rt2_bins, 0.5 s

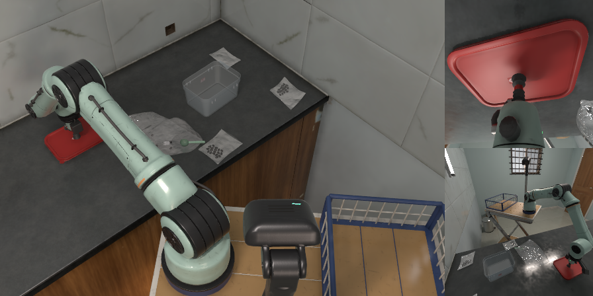R 727 -544 845, 0 0 -100, -71 -71 0, 0. Camera 148 503 2084, 6 -64 -76, -100 -9 0

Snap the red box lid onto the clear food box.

0 128 127 184 128 128 128 255
